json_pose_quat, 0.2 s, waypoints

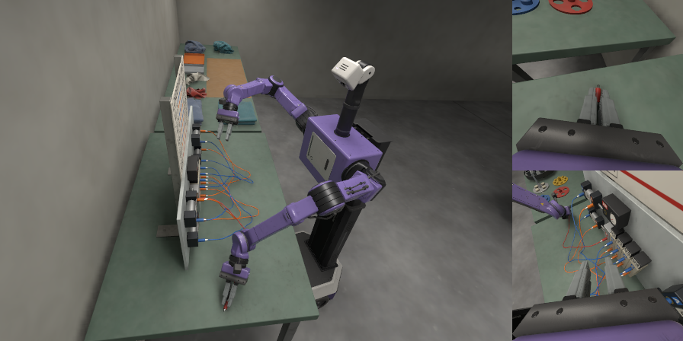R 524 -199 305, 39 64 -66, 85 -52 0, 28. L 654 384 18, 44 61 -66, 81 -59 0, 11. Base. Camera 771 781 954, -31 -71 -64, -94 33 8
{"right": {"position": [0.524, -0.199, 0.305], "rotation": [0.200, -0.796, -0.445, -0.358], "gripper": 0.028}, "left": {"position": [0.654, 0.384, 0.018], "rotation": [0.186, -0.812, -0.415, -0.365], "gripper": 0.011}, "base": [0.000, 0.000, 0.000]}

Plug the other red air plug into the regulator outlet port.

{"right": {"position": [0.524, -0.198, 0.305]}, "left": {"position": [0.653, 0.385, 0.025], "rotation": [0.187, -0.813, -0.417, -0.361], "gripper": 0.000}, "base": [0.000, 0.000, 0.001]}
